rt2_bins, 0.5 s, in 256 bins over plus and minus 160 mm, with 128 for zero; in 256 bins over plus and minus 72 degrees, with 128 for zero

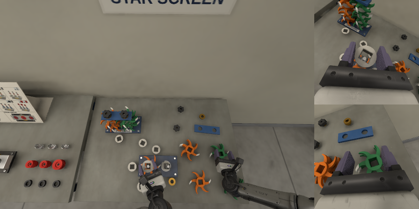R 276 -380 97, 88 -12 -45, -14 -99 0, 67. L 212 43 250, 83 33 -45, 37 -93 0, 51. Base. Head 0 66. Camera 220 0 918, 41 0 -91, 0 -100 0

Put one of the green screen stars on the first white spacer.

0 131 122 128 128 128 128 73 129 128 128 128 128 128 139 128 128 128 128 128
